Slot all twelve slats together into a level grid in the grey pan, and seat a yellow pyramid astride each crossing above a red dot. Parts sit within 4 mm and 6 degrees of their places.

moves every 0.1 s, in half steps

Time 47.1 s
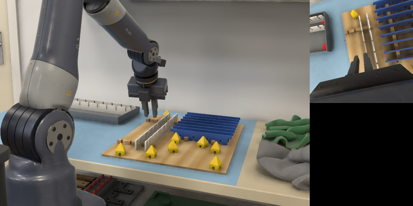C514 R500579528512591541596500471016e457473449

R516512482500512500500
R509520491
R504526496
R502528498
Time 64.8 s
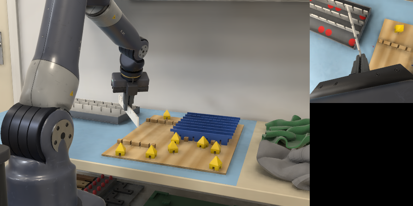C514 R479578545489591540596500528003e457476458

R453496530502472502500
R453496530502474500500
R453498530500472500500
R453498530500472500500
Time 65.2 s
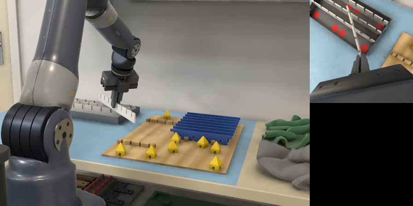C514 R468578552480591537588500547003e456478464

R453498530500472500500
R453498530500472502500
R455498530500474502500
R455498530502474500500
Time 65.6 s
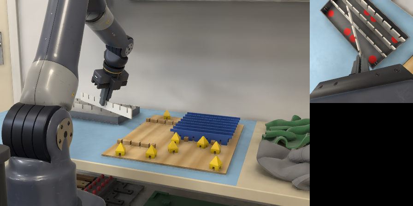C514 R457578559473591532576500565003e454481470

R455498530502472500500
R453498530500472500500
R455498532500472500500
R457500530500472500500
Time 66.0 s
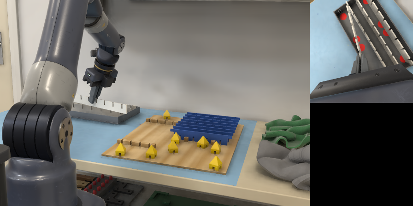C514 R447577566467591525561500580003e452485477

R458500528500474502500
R462498526502476502500
R468500521502478500500
R477502514500484500500
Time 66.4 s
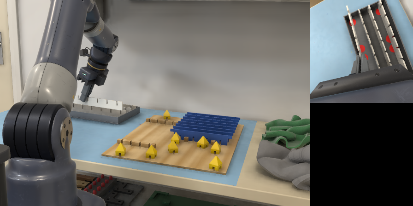C514 R438578572463591519544500590003e450490484

R487510507500490500500
R492518505
R496520502
R500514500
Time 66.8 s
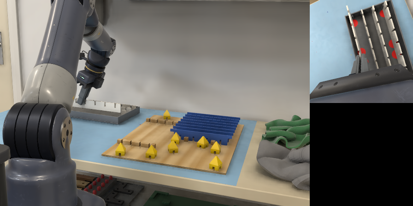C514 R436581573462591517540500592003e450492487

R502506498
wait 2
R500498498
hold
R500498496
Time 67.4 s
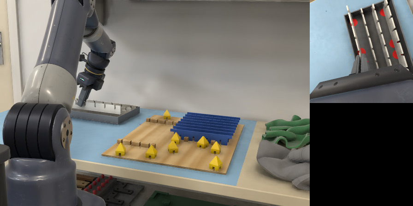C514 R436583574462591517540500592003e450493488

R502498496500502500500
hold
R502500498
R502504498
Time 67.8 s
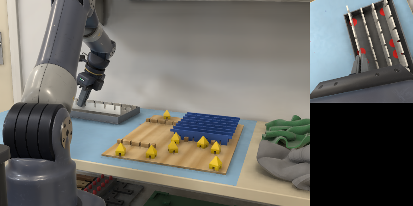C514 R436583573462591517541500591003e450492487

R502506498
R502504498
R500504498
R500504498
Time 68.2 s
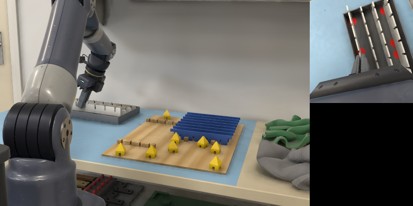C514 R436584573461591518541500591003e450493488

R502506496
R502506496
R502506496
R500502498
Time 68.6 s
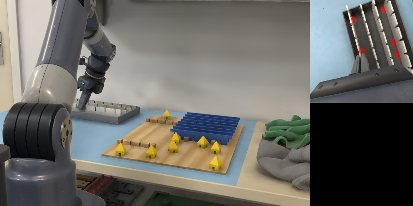C514 R436586573462591517541500591003e450493488

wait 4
R502496498
hold
hold
hold
R502502498
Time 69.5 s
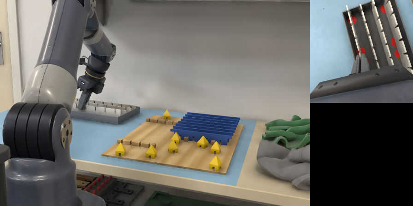C514 R436586573462591517541500591003e450493488

R500504498
R500506496
R502506498
R502506498
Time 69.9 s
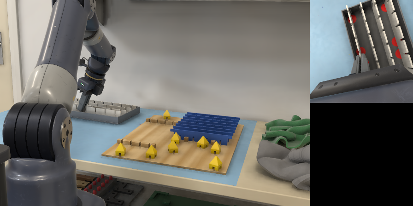C514 R436587573462591517541500591003e450494489

R500506498
R500504498
R500502498500500500514
R500498498500500500511
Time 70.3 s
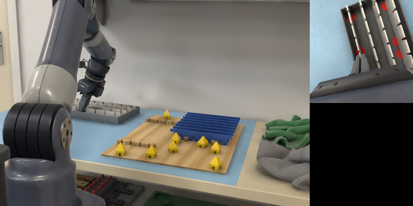C514 R436589573462591517541500591007e450494489

hold
hold
hold
hold
R500488498
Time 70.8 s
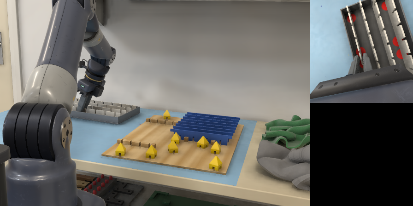C514 R436588573462591517541500591014e450494489

R500478498
R502466498
R504460498500500500505
R510464495500504500500
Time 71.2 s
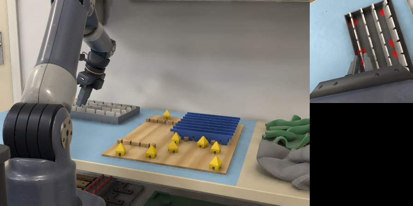C514 R437581573462591517542500591019e450492487

R513470491500508502500
R521480484500518502497
R528490481500526500500
R534496479500532500500
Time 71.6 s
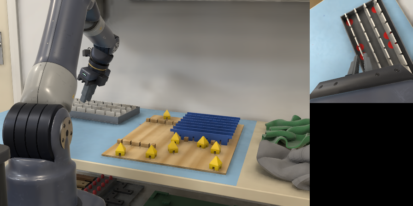C514 R442578570465591523555500583016e451488482

R538498476500534500500
R540498476500536500500
R540498476500536500500
R540496474500534498500
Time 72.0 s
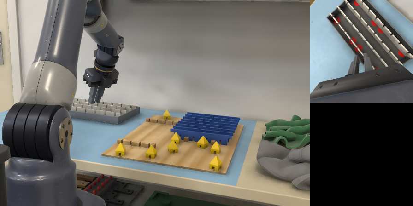C514 R451578565472591532576500565016e452483475

R540496474500534498500
R542496474500534500500
R544496474500534500500
R542496474500534500500
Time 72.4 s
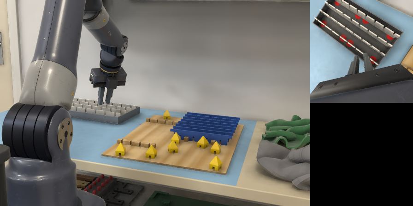C514 R460577560482591538590500543016e453480469

R542496476500536500500
R542496476500536500500
R540496474500534500500
R540496472500534500500
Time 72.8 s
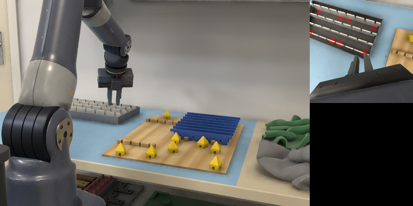C514 R469576555492591542598500518016e453477463

R542496472500534498500
R544498474500536498500
R544498474500536500500
R542498474500534500500
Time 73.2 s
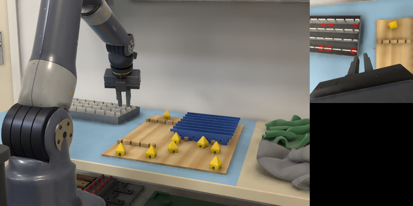C514 R478576549504591542600500491016e453475459

R540498472500534500500
R540498472500536500500
R540500472500536500500
R540500472500534500500
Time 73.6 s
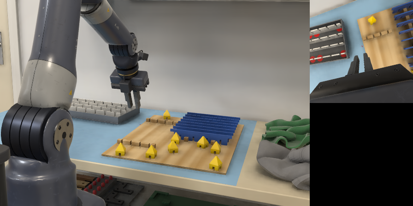C514 R487576543515591540593501464016e454474456

R540498472500534500500
R539498470500534498500
R539500470500534498500
R540500472500536500500
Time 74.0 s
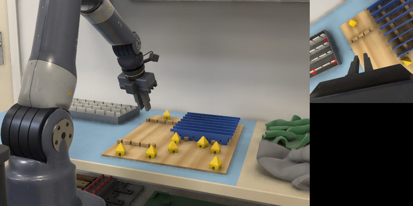C514 R496576537525590535581500441016e454474454

R542500472498536500500
R542500472498534500500
R542500472500536500500
R541500470500536500500
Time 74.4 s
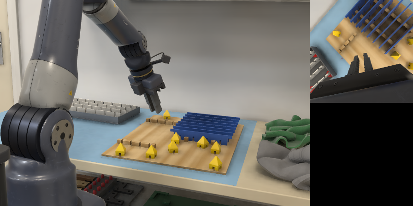C514 R505576531533591526562500421016e456474454

R539500468500534500500
R539498468500534498500
R541498468500536498500
R541498468500534500500
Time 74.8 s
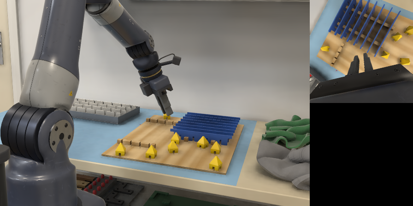C514 R514576524539591517539500408016e457474454

R541498468500534500500
R537500470500534500500
R535502471500536500500
R536502473500536500500
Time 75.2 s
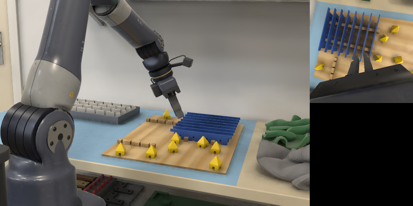C514 R522576518542591506513501401016e460475455

R538500472500534500500
R537500470498534498500
R537500468498534498500
R535500471500534500500
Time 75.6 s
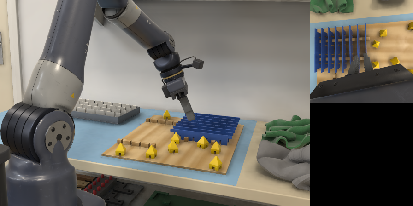C514 R531577512542591494486500401016e464477458

R532500473500532500500
R524502478500528500500
R518504482500522500500
R513512489500512500500
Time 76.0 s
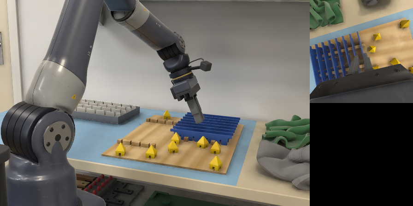C514 R536578508540591486467500405016e468479459

R507518493500506500500
R504520496
R502518498
R502510498
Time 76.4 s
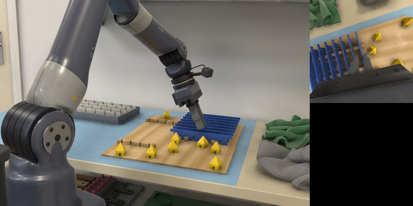C514 R537582507539591486466500406016e470480461

hold
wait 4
R498500500
hold
hold
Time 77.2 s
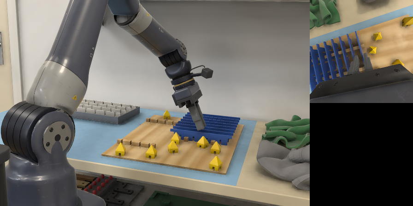C514 R537582507539591486466500406016e470480461

hold
R500506498
R500516498
R500524498
R500526498
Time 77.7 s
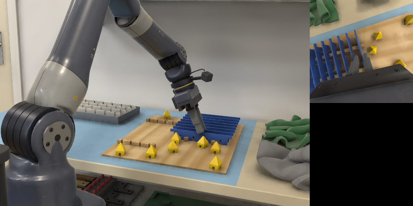C514 R537585507539591486466500406016e472481463

R500522498
R500514498
R498508498
hold
